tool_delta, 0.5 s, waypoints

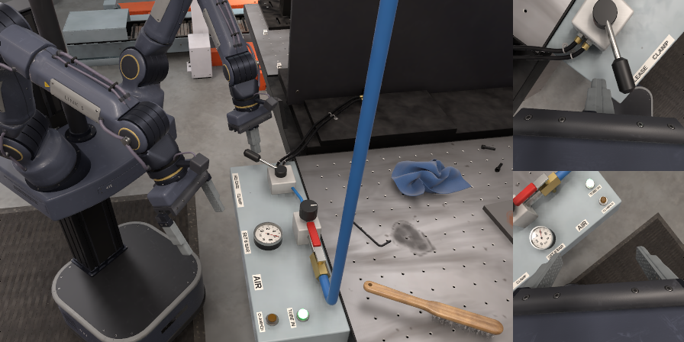R -102 663 598, 39 90 -19, -43 0 -90, 110. L -1 780 982, 17 97 -19, -75 0 -66, 0. Camera 1746, 0 66 75, 100 0 0

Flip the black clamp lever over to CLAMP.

R500500500 L501501500500500500501
